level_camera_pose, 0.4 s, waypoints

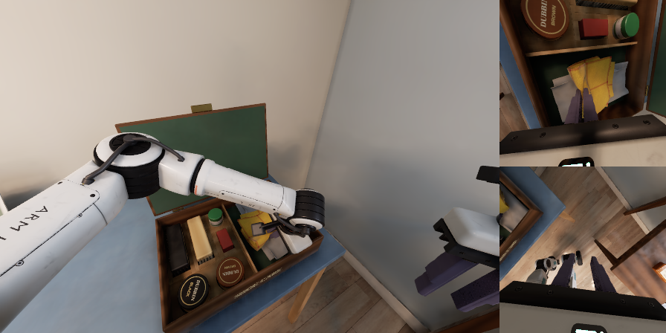R 331 342 109, 0 100 0, 91 0 -42, 40. L 72 474 311, -13 90 41, -44 -42 79, 5. Base. Head 5 35. Camera 524, 0 57 82, 100 0 0
R583585277500600500591500458040 L518618328487590541456458579005 B500500500 E500500

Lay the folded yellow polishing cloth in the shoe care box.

L518619327488590541456458580000 E499500
